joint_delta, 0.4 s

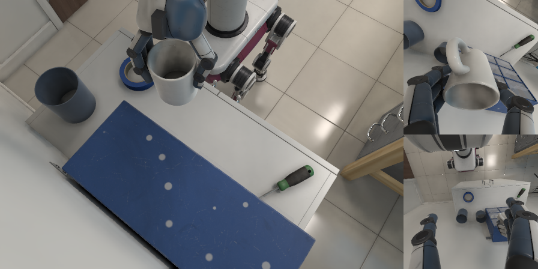R joints 170 -8 63 49 -16 -114 -34, 385 56 585, 0 0 -100, 0 100 0, 126, tips 0 -75 145, 23 74 147, 0 74 147, -23 74 147. L joints 160 32 39 93 -57 -71 -34, 604 262 354, 29 9 -95, -30 95 0, 71, tips 0 45 145, 23 -40 146, 0 -43 147, -23 -34 146. Torso joints 169. Camera 774 461 776, -25 -21 -95, -60 80 -2

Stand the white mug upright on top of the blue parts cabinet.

R498501499503500502499500 L420409544237544398408485t500479497i500516498m500512499r500508499 T501
